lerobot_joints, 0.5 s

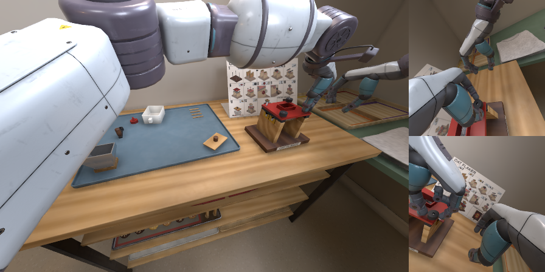R joints 138 89 -87 100 90 -62 7, 704 -590 166, 11 5 -99, 99 11 11, 45, tips 22 25 153, 29 90 155, 6 91 154. L joints 144 -10 -93 71 90 -57 31, 691 -450 170, 0 0 -100, -56 83 0, 13, tips 21 -35 152, 24 -81 154, 9 -56 83. Torso joints 279. Camera 264 -9 400, 78 -8 -62, -11 -99 0
{"right_j1.pos": 138.1, "right_j2.pos": 88.7, "right_j3.pos": -86.7, "right_j4.pos": 100.5, "right_j5.pos": 90.4, "right_j6.pos": -61.6, "right_j7.pos": 6.7, "right_grip.pos": 38, "right_thumb_x.pos": 21.7, "right_thumb_y.pos": 24.8, "right_thumb_z.pos": 152.8, "right_index_x.pos": 29.5, "right_index_y.pos": 90.4, "right_index_z.pos": 154.6, "right_middle_x.pos": 6.0, "right_middle_y.pos": 90.9, "right_middle_z.pos": 154.2, "left_j1.pos": 143.6, "left_j2.pos": -10.5, "left_j3.pos": -93.0, "left_j4.pos": 71.3, "left_j5.pos": 90.1, "left_j6.pos": -56.6, "left_j7.pos": 30.6, "left_grip.pos": 11, "left_thumb_x.pos": 21.1, "left_thumb_y.pos": -34.7, "left_thumb_z.pos": 152.4, "left_index_x.pos": 23.6, "left_index_y.pos": -81.3, "left_index_z.pos": 154.3, "left_middle_x.pos": 8.8, "left_middle_y.pos": -55.8, "left_middle_z.pos": 83.3, "t1.pos": 279.2}

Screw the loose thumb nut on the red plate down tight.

{"right_j1.pos": 138.1, "right_j2.pos": 88.7, "right_j3.pos": -86.7, "right_j4.pos": 100.5, "right_j5.pos": 90.5, "right_j6.pos": -61.6, "right_j7.pos": 6.7, "right_grip.pos": 38, "right_thumb_x.pos": 21.9, "right_thumb_y.pos": 24.0, "right_thumb_z.pos": 152.9, "right_index_x.pos": 29.4, "right_index_y.pos": 90.4, "right_index_z.pos": 154.7, "right_middle_x.pos": 6.0, "right_middle_y.pos": 90.8, "right_middle_z.pos": 154.3, "left_j1.pos": 143.5, "left_j2.pos": -10.5, "left_j3.pos": -93.0, "left_j4.pos": 71.3, "left_j5.pos": 90.1, "left_j6.pos": -56.7, "left_j7.pos": 30.6, "left_grip.pos": 0, "left_thumb_x.pos": 20.3, "left_thumb_y.pos": -47.4, "left_thumb_z.pos": 150.3, "left_index_x.pos": 25.8, "left_index_y.pos": -67.4, "left_index_z.pos": 152.4, "left_middle_x.pos": 8.8, "left_middle_y.pos": -55.7, "left_middle_z.pos": 85.5, "t1.pos": 279.3}
